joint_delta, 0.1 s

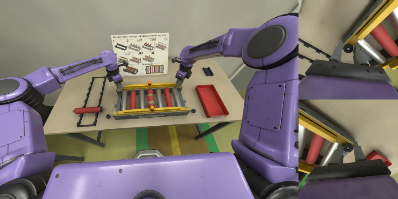R joints 134 7 8 85 1 -58 160, 570 -242 99, 0 0 -100, 71 -70 0, 34. L joints 100 35 74 84 -52 -97 -163, 567 168 99, 0 0 -100, -86 -51 0, 36. Torso joints 761. Base. Head -4 57. Camera 120 -5 613, 54 -3 -84, -6 -100 0

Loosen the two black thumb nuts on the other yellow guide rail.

R501501501502499501497466 L501500499499501501504464 B500500500
